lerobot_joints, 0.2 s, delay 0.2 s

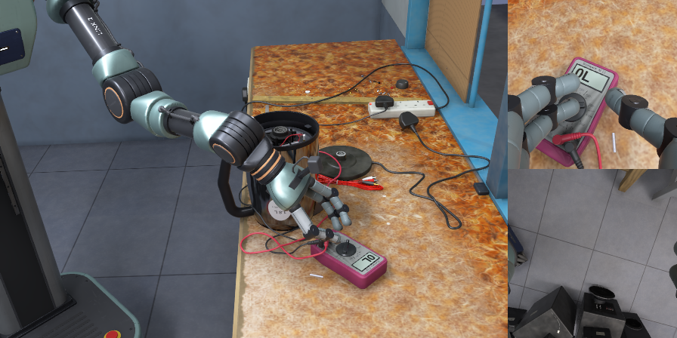R joints 48 8 73 21 -112 29, 651 -246 190, 16 23 -96, 90 -43 5, 126, tips 0 -75 146, 12 74 147, -12 74 147. L joints 42 0 56 -25 -58 116, 775 319 103, 63 36 -69, 39 -91 -12, 20, tips 0 19 145, 12 -18 147, -12 -18 147. Torso joints 671. Camera 1245 -283 704, -63 57 -53, 69 72 -6
{"right_j1.pos": 47.8, "right_j2.pos": 8.1, "right_j3.pos": 73.3, "right_j4.pos": 21.2, "right_j5.pos": -111.6, "right_j6.pos": 28.9, "right_grip.pos": 100, "right_thumb_x.pos": 0.0, "right_thumb_y.pos": -74.9, "right_thumb_z.pos": 145.6, "right_index_x.pos": 11.5, "right_index_y.pos": 73.6, "right_index_z.pos": 146.7, "right_middle_x.pos": -11.5, "right_middle_y.pos": 73.6, "right_middle_z.pos": 146.7, "left_j1.pos": 42.3, "left_j2.pos": -0.3, "left_j3.pos": 55.7, "left_j4.pos": -25.2, "left_j5.pos": -58.2, "left_j6.pos": 115.7, "left_grip.pos": 16, "left_thumb_x.pos": 0.0, "left_thumb_y.pos": 19.2, "left_thumb_z.pos": 145.2, "left_index_x.pos": 11.5, "left_index_y.pos": -18.1, "left_index_z.pos": 146.7, "left_middle_x.pos": -11.5, "left_middle_y.pos": -18.1, "left_middle_z.pos": 146.7, "t1.pos": 671.0}

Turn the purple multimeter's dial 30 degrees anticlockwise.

{"right_j1.pos": 47.8, "right_j2.pos": 8.1, "right_j3.pos": 73.2, "right_j4.pos": 21.2, "right_j5.pos": -111.5, "right_j6.pos": 28.8, "right_grip.pos": 100, "right_thumb_x.pos": 0.0, "right_thumb_y.pos": -74.9, "right_thumb_z.pos": 145.6, "right_index_x.pos": 11.5, "right_index_y.pos": 73.6, "right_index_z.pos": 146.8, "right_middle_x.pos": -11.5, "right_middle_y.pos": 73.6, "right_middle_z.pos": 146.8, "left_j1.pos": 42.7, "left_j2.pos": -0.4, "left_j3.pos": 48.7, "left_j4.pos": -27.3, "left_j5.pos": -52.4, "left_j6.pos": 119.3, "left_grip.pos": 16, "left_thumb_x.pos": 0.0, "left_thumb_y.pos": 19.2, "left_thumb_z.pos": 144.8, "left_index_x.pos": 11.5, "left_index_y.pos": -17.7, "left_index_z.pos": 146.0, "left_middle_x.pos": -11.5, "left_middle_y.pos": -17.7, "left_middle_z.pos": 146.0, "t1.pos": 671.0}
